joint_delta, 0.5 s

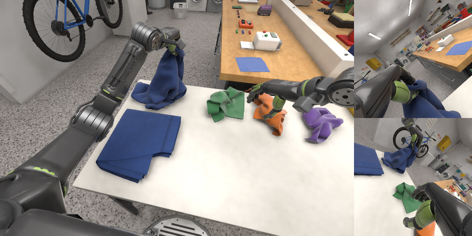R joints 90 63 -85 114 80 -48 15, 503 -184 192, 14 11 -98, 76 62 18, 60, tips 15 10 125, 21 85 126, 4 84 125, -12 85 122, -27 87 109. L joints 61 18 -29 79 25 -62 15, 716 142 256, 48 -10 -87, -85 19 -49, 3, tips 16 -39 124, 21 -57 126, 4 -56 125, -12 -50 122, -28 -51 110. Torso joints 385. Base. Head 11 49. Camera 100 14 551, 64 13 -76, 20 -98 0

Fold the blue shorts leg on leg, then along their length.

R500500500500500500500500t500500500i500500500m500500500r500500500 L564509524541521444497497t501487495i499511496m500505498r500501500l500500500 B500500500
